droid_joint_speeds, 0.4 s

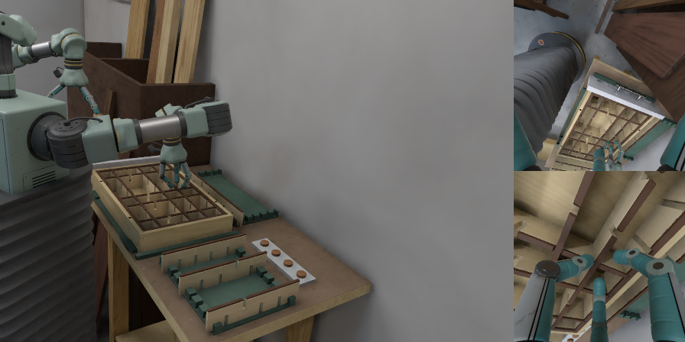R joints 105 42 -113 114 -120 91 -107, 476 -222 85, 10 -8 -99, 86 -49 13, 34, tips 0 -17 146, 25 14 147, -25 15 147. L joints 103 43 -76 108 -126 138 43, 445 210 265, 0 -1 -100, 89 45 0, 142, tips 0 109 127, 95 -55 129, -95 -55 129. Torso joints 376. Base. Camera -691 -1046 715, 85 38 -37, 44 -89 11

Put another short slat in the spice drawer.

[0.15, 0.12, 0.01, 0.11, 0.06, 0.12, 0.01, 0.76, 0.000, 0.000, 0.000, 0.000, 0.000, 0.000, 0.000, 0.000, 0.000, 0.00, 0.00, 0.00, 0.00, 0.00, 0.00, 0.00, 0.00, 0.000, 0.000, 0.000, 0.000, 0.000, 0.000, 0.000, 0.000, 0.000, 0.000, 0.000, 0.000, 0.000]
